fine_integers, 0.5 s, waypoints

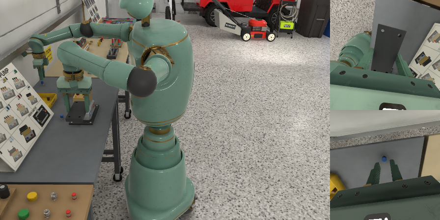R 627 -397 900, 2 -3 -100, -12 -99 3, 27. L 398 320 1053, 0 0 -100, 98 -21 0, 58. Base. Camera 331 1276 1567, -24 -84 -49, -97 25 4
62688,-39740,90046,31087,-1866,397,2654,39824,31992,105261,24393,19774,13,5788,0,0,0

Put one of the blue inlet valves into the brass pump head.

61736,-39483,89967,31139,2919,221,2654,39787,31976,105365,24386,19765,38,3271,-18,-4,-7
